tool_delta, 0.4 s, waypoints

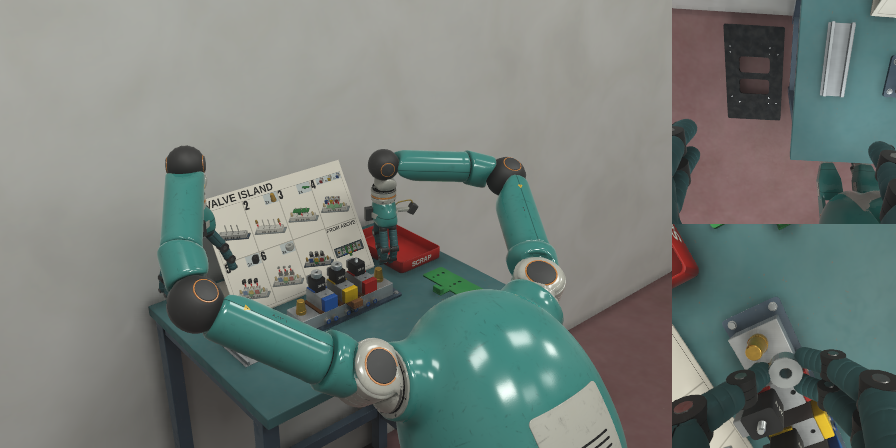R 91 880 1630, 0 100 0, 28 0 -96, 16, tips 0 -17 145, 12 16 146, -12 14 147. L -291 746 1317, 0 100 0, 79 0 61, 126, tips 0 75 145, 12 -74 147, -12 -74 147. Base. Camera 1007, -1 44 90, 100 3 0

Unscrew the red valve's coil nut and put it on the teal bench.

R541517534500500597485t500515494i500489496m500489495 L500500500 B500500500
